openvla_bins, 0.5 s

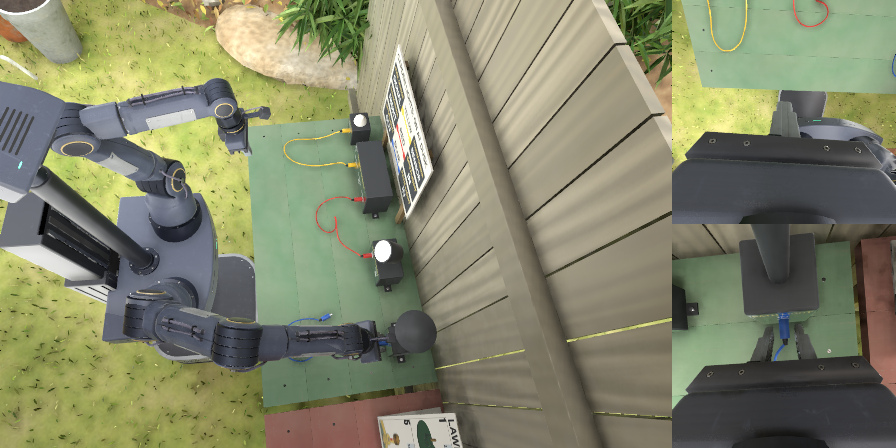R 135 359 1223, 46 28 84, 14 91 -38, 30. L -249 -205 1141, 9 38 92, 9 92 -39, 0. Base. Camera 1315, 5 -39 -92

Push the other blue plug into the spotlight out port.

127 125 120 128 128 128 69 128 128 128 128 128 128 0 128 128 128
